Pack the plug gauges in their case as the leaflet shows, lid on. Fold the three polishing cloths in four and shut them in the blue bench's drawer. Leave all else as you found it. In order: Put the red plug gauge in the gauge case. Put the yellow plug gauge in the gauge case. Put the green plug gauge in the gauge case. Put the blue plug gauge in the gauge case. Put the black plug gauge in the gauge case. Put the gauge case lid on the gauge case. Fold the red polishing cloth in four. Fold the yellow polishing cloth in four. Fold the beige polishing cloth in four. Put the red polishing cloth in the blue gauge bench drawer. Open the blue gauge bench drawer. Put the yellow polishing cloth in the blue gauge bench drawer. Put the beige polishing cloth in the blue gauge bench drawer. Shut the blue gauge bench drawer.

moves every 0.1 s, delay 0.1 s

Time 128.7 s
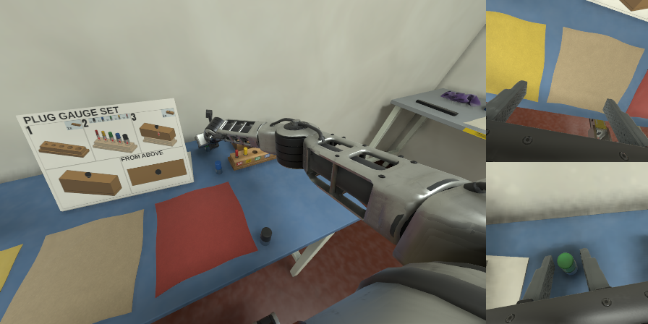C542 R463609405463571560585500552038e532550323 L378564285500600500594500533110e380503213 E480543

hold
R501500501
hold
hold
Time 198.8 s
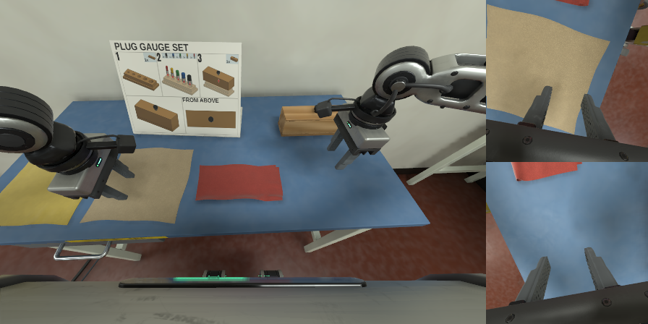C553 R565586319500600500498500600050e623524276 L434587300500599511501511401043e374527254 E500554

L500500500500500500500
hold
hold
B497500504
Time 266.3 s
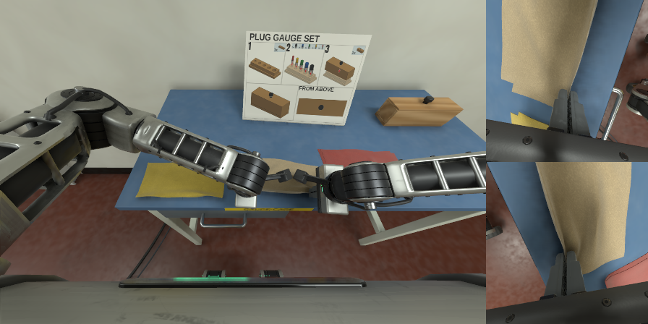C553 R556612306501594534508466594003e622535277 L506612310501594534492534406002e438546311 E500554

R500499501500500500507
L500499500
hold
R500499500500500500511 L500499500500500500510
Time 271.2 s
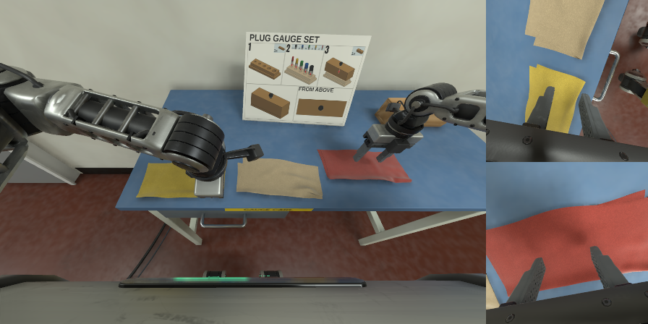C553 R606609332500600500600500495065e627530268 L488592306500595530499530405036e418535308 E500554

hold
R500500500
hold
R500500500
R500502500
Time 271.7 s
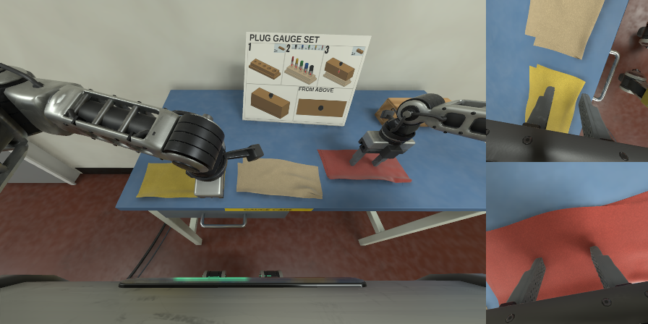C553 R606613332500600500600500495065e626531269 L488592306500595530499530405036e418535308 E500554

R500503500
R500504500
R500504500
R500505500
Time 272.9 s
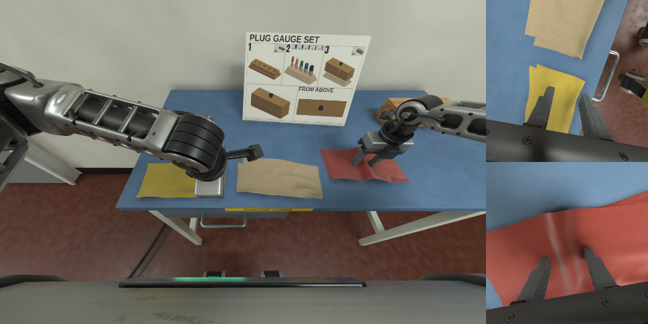C553 R606614333500600500600500495041e626531269 L488592306500595530499530405036e418535308 E500554

R500504499499500500492
hold
R500504499500500500497
hold
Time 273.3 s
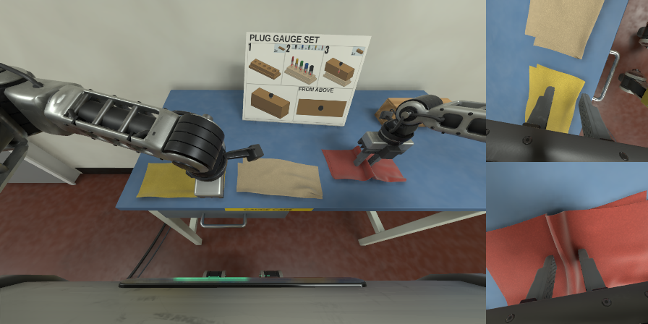C553 R606614333500600500600500495030e626531269 L488592306500595530499530405036e418535308 E500554

R501504499499500500494
hold
R500504499500500500492
hold
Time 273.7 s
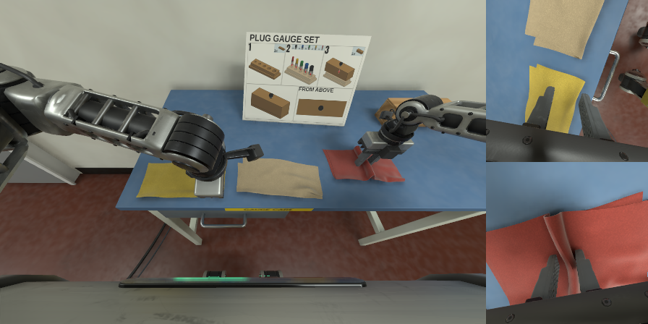C553 R606614333500600500600500495017e626531269 L488592306500595530499530405036e418535308 E500554

R501505499499500500491
R501504499499500500500
R501504499500500500494
R501505499500500500494
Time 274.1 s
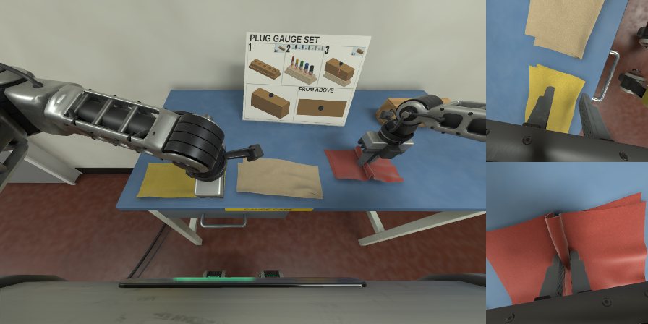C553 R606614333500600500600500495006e626531269 L488592307500595530499530405036e419535308 E500554

hold
R501504499
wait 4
R501501499
R501496499
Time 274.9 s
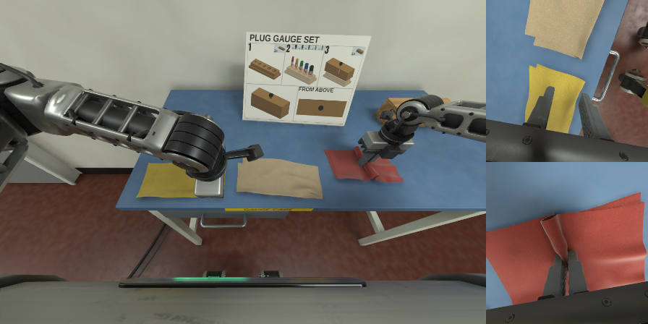C553 R606614333500600500600500495006e626531269 L488592306500595530499530405036e418535308 E500554

R500489499
R500482500
R500479501
R500478501
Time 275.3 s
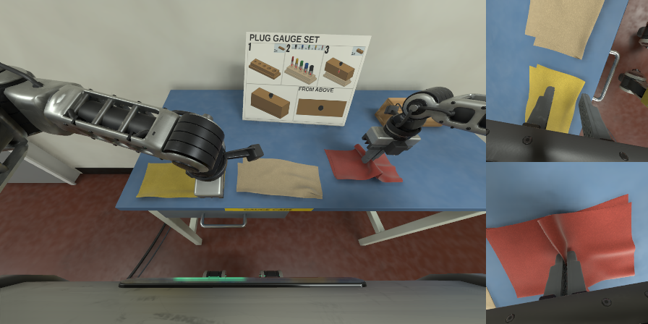C553 R607608332500600500600500495004e627530267 L488592306500595530499530405036e418535308 E500554

R499478501
R499478500
R500478499
R500478499
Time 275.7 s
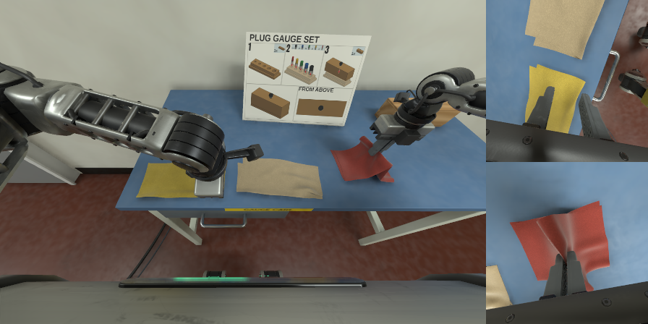C553 R606598333500600500600500495004e628528266 L488592306500595530499530405036e418535308 E500554

R500478501
R500479501
R500479501
R500479500
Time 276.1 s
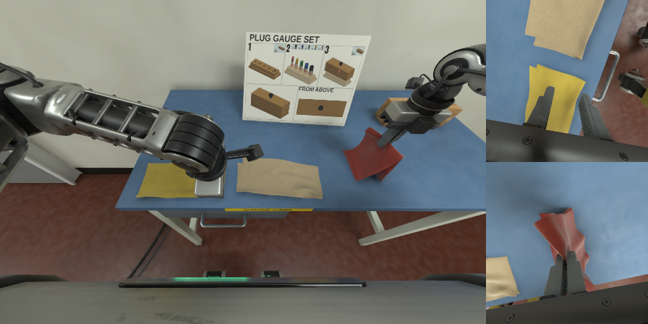C553 R606589333500600500600500495004e628526264 L488592306500595530499530405036e418535308 E500554

R500480499
R500482499
R500486500
R500491500
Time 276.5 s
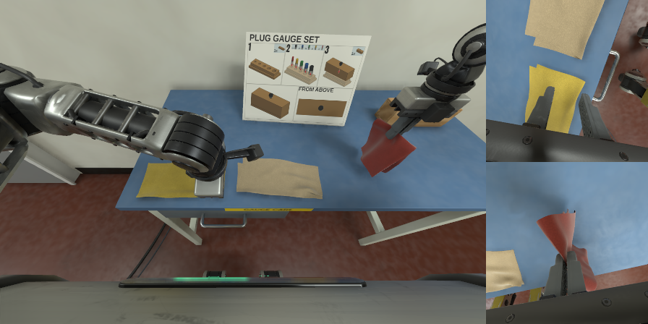C553 R606580332500600500600500495004e628524264 L488592306500595530499530405036e418535308 E500554

R500495501
hold
hold
hold
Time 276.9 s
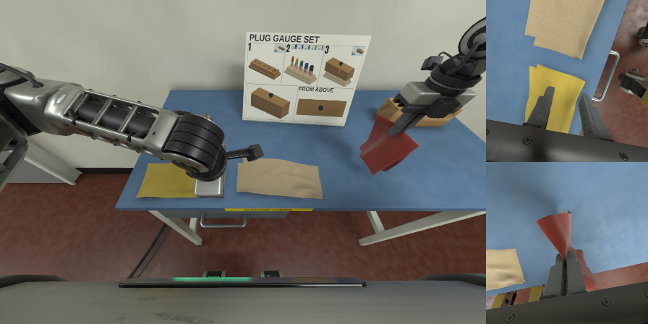C553 R606578333500600500600500495004e628524264 L488592306500595530499530405036e418535308 E500554

hold
hold
hold
hold
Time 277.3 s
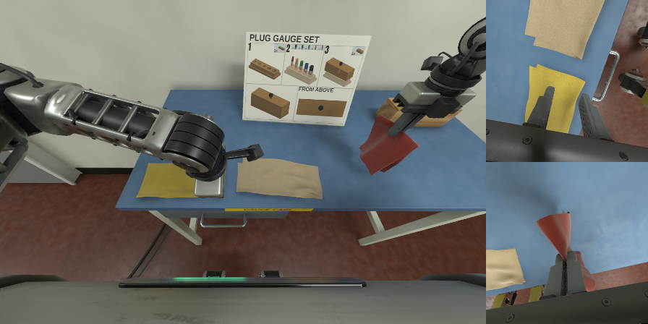C553 R606578333500600500600500495004e628524264 L488592306500595530499530405036e418535308 E500554

hold
hold
hold
B494500500
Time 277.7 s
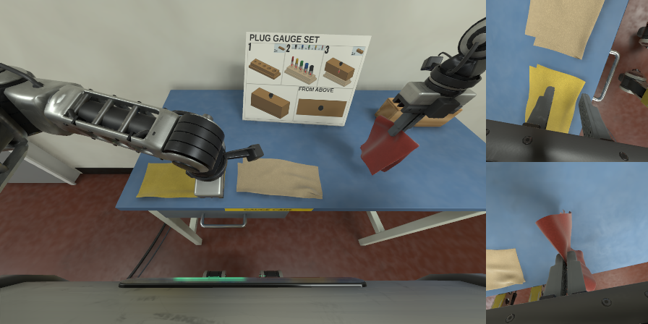C553 R606578333500600500600500495004e628524264 L488592306500595530499530405036e418535308 E500554

B482500500
R500499498 B468500501
B456500501
B448500501
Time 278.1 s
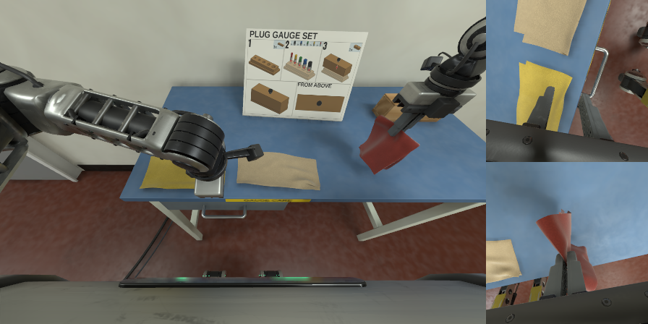C554 R606578332500600500600500495004e628524266 L488592306500596530499530404036e418535310 E500554

B443500501
B442500501
B445500501
B452500501
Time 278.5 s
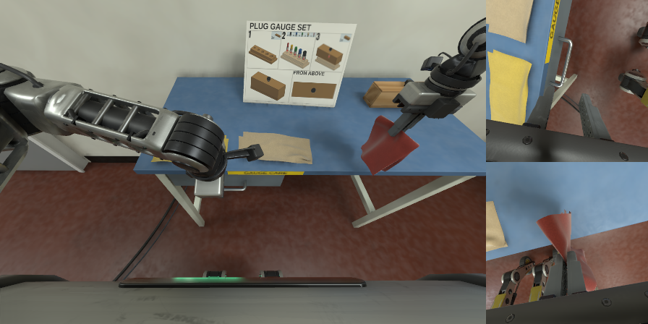C553 R606578333500600500600500495004e628524267 L488592307500595530499530405036e418535311 E500554

B463500501
B475500501
B489500500
hold
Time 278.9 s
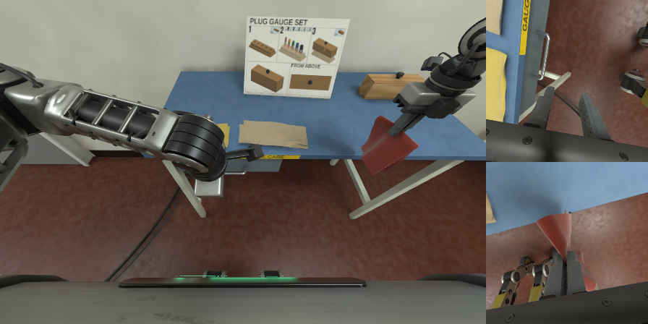C553 R606578333500600500600500495004e628524265 L488592307500595530499530405036e418535309 E500554

hold
hold
hold
hold
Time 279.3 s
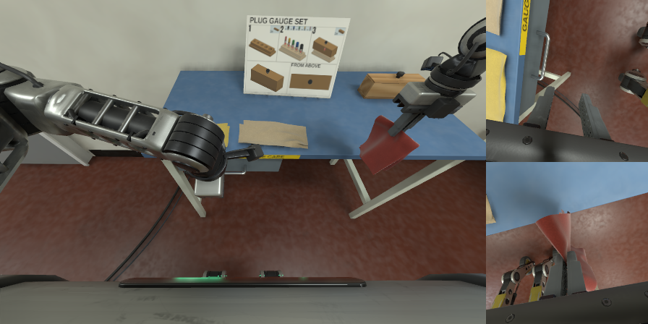C553 R606578333500600500600500495004e628524264 L488592306500595530499530405036e418535308 E500554

hold
hold
L500501501
L499505504501500500500
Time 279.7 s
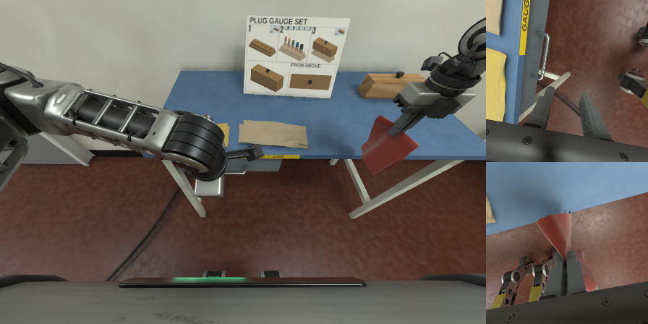C553 R606578333500600500600500495004e628524264 L488592307500595530499530405036e418535308 E500554

L499512509502500500500
L499520516503500500500
L498527521504500500500
L497532524506501500500
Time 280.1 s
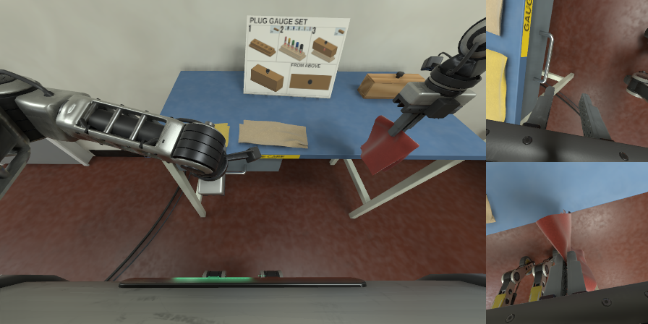C553 R606578333500600500600500495004e628524264 L488599312500594533499533406036e418537307 E500554

L497534526506501499500
L497534527506500499500
L497533526506500500500
L498532524506501500500
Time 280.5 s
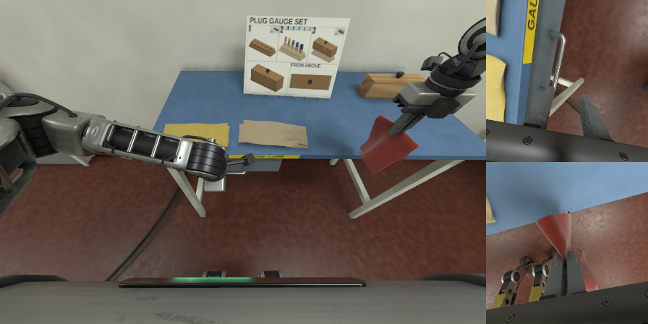C553 R606578333500600500600500495004e628524264 L487614324501591541498541409036e416545305 E500554

L497530522505500499500e504511498
L497523517504500499500
L498515511503500500500
L500508505
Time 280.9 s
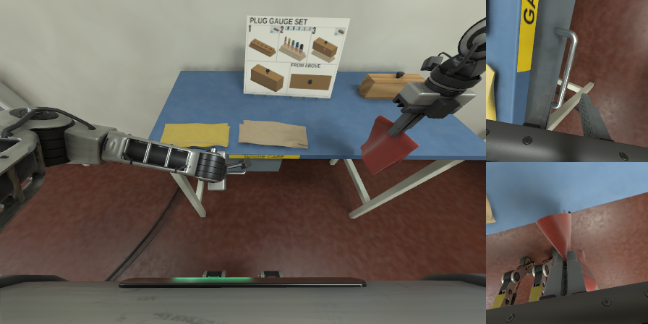C553 R606578333500600500600500495004e628524264 L486625332501588547498547412036e418550304 E500554

hold
L500500500
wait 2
L499503502
L499507505499500500503
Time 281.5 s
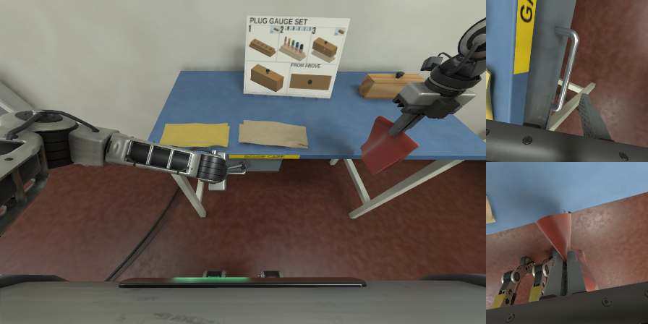C553 R606578333500600500600500495004e628524264 L485627333501588548498548412036e418551304 E500554

L498512507
L498517509498501500494
L497519510497501499500
L497518510498500499500
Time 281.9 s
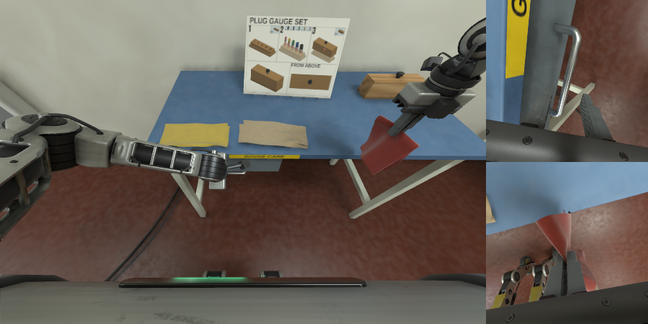C553 R606578333500600500600500495004e628524264 L485632336501589546498546411032e419553304 E500554

L498514508499500500500
L499509505499500500500
L500504503
L500501501500500500503
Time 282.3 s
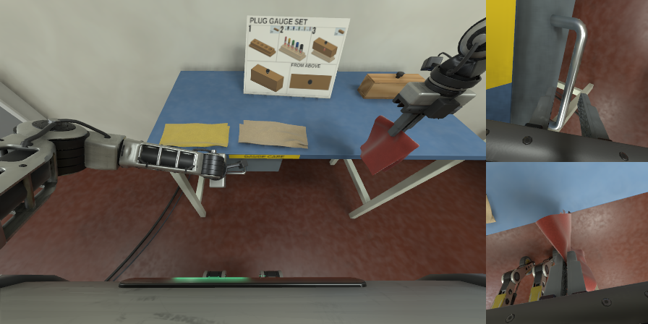C553 R606578333500600500600500495004e628524264 L484638340502590544498544410033e420555303 E500554

hold
L500500500500500500496
hold
hold
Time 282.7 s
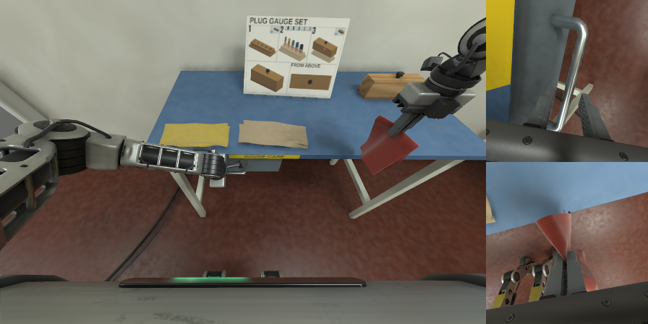C553 R606578333500600500600500495004e628524264 L484639340502590544498544410032e421555303 E500554

L500500500500500500468
hold
hold
hold
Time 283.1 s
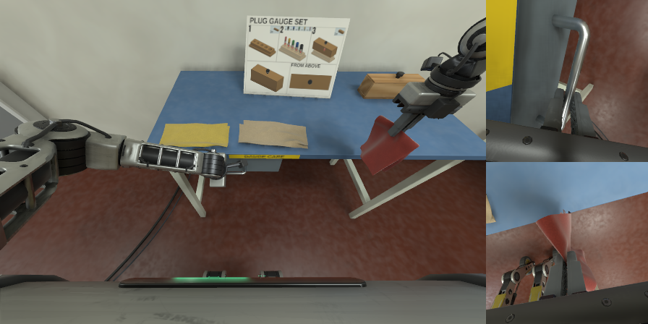C553 R606578333500600500600500495004e628524264 L484639340502590544498544410012e421555303 E500554

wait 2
L500501498
L500501496
L500501494
L500501492
L500501492
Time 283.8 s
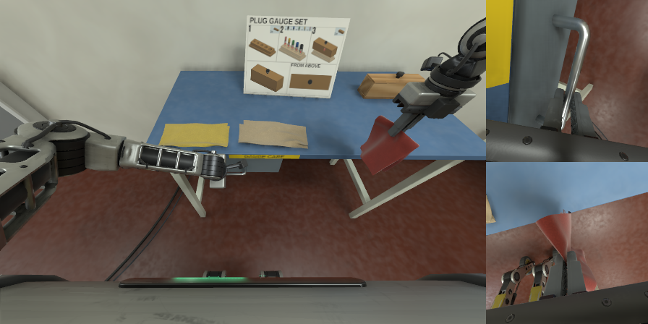C553 R606578333500600500600500495004e628524264 L484639339502590544499544410012e420555303 E500554

L500501492
L499501493
L499500492
L499501492
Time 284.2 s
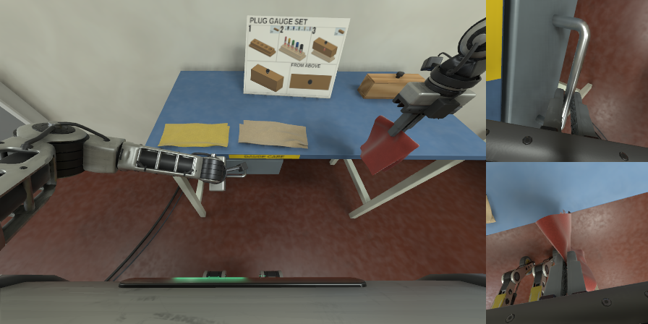C553 R606578333500600500600500495004e628524264 L484639336502590544499544410012e419556302 E500554

L499501492
L499501493
L499501493
L499501492
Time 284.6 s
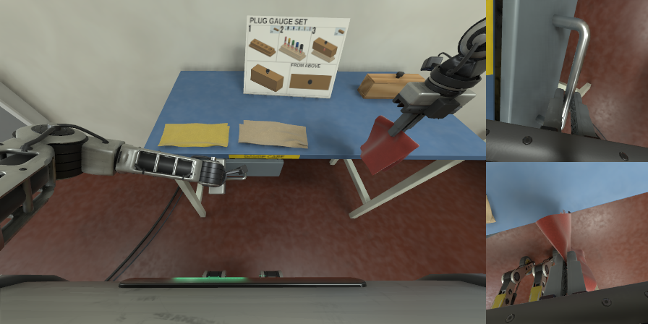C553 R606578333500600500600500495004e628524264 L484639334502590544499544410012e419557302 E500554

L499501492
L499501492e500498501
L499501493
L499501493498501501500
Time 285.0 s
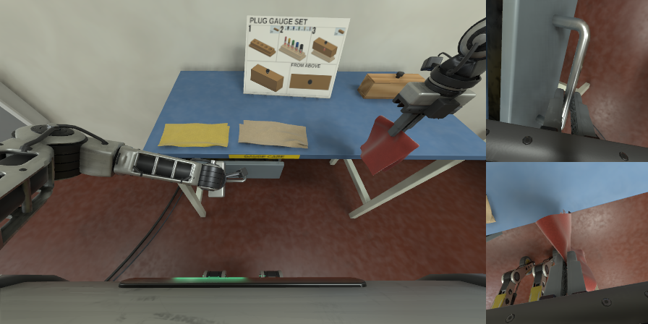C553 R606578333500600500600500495004e628524264 L484639331502590544499544410012e419557302 E500554

L499501493
L499501492
L499501492
L499501492498500501500
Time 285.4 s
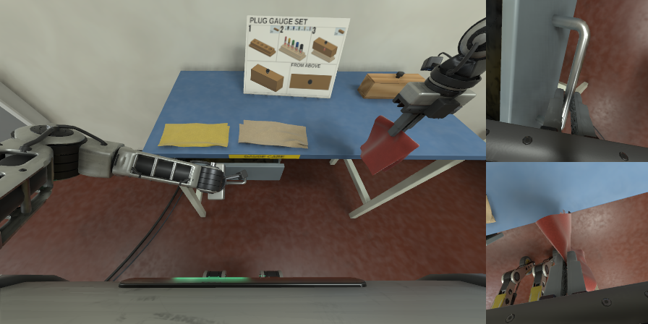C553 R606578333500600500600500495004e628524264 L484639329502590544498544410012e418557302 E500554

L499501492
L499501492498501500500
L499501492498501500500
L499501492498500501500
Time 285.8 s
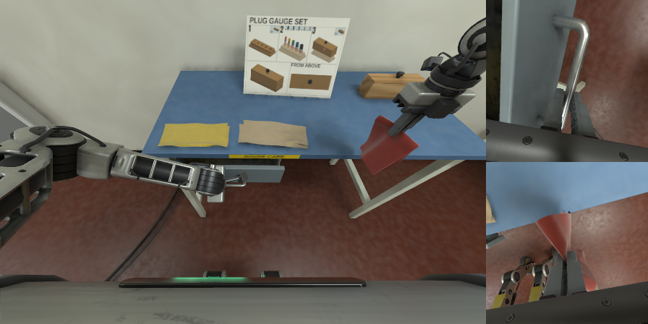C553 R606578333500600500600500495004e628524264 L484639326502591542499542409012e418557301 E500554

L499501492498500501500
L499501492497501501500
L499501492
L499501492
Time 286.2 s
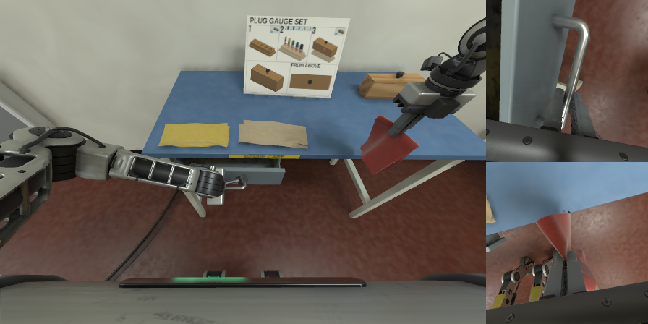C553 R606578333500600500600500495004e628524264 L484639324502592540498540408012e417557301 E500554

L499501491498500501500
L498501491
L498501492498501500500
L498501492498501500500
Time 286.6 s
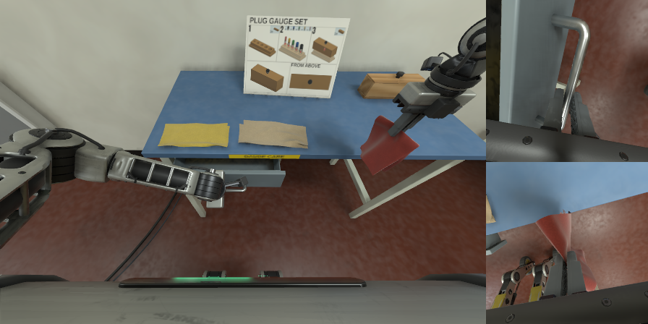C553 R606578333500600500600500495004e628524264 L483639321502592539499539408012e417558301 E500554

L498501492498500501500
L498501492498500501500
L498501492498500501500
L498501492498500501500
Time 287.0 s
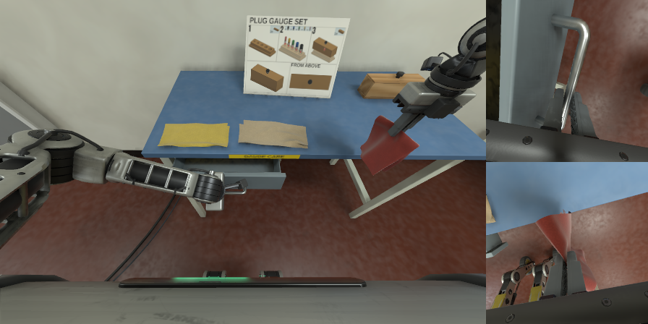C553 R606578333500600500600500495004e628524264 L483639319502593537499537407012e417558300 E500554

L498501491497500501500
L498501491
L498501492498501501500
L498501492498501501500
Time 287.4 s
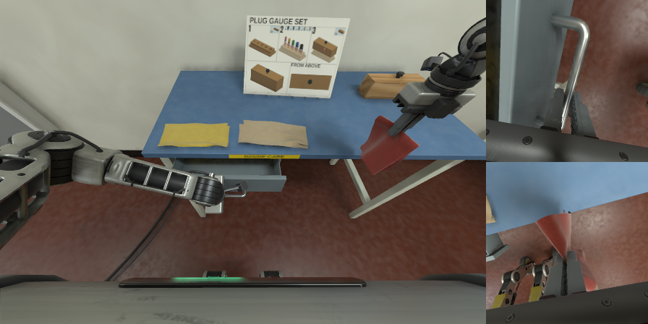C553 R606578333500600500600500495004e628524264 L483639316502593536499536407012e416558300 E500554

L498501492
L498501491498500501500
L498501492
L498501492497500501500
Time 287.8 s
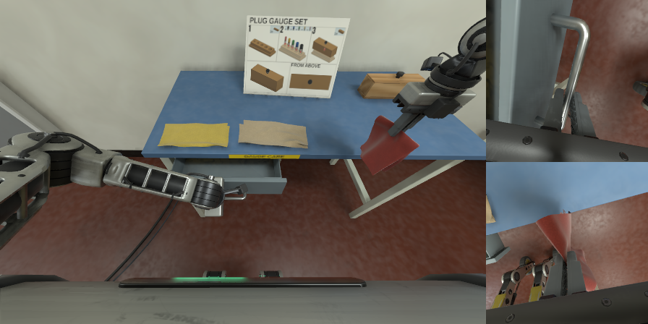C553 R606578333500600500600500495004e628524264 L483639313502594534499534406012e416559299 E500554

L498501492
L498501491498501501500
L498502491498501501500
L498502492e501498502
